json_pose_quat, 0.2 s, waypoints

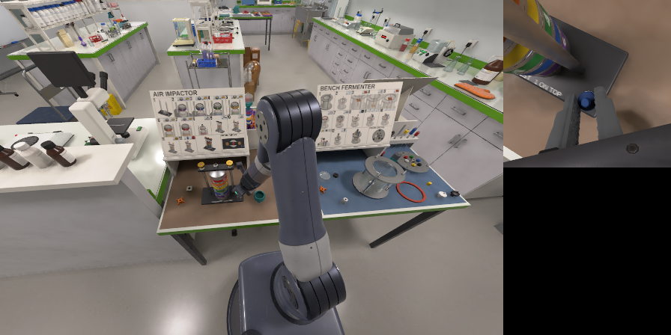R 465 155 66, 31 29 -91, 67 -74 0, 18. Base. Head -6 49. Camera 19 146 751, 65 -7 -75, -11 -99 0
{"arm": {"position": [0.465, 0.155, 0.066], "rotation": [0.079, -0.911, -0.350, -0.203], "gripper": 0.018}, "base": [0.000, 0.000, 0.000], "head": [-0.106, 0.855]}

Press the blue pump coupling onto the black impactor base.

{"arm": {"position": [0.463, 0.157, 0.061], "gripper": 0.010}}
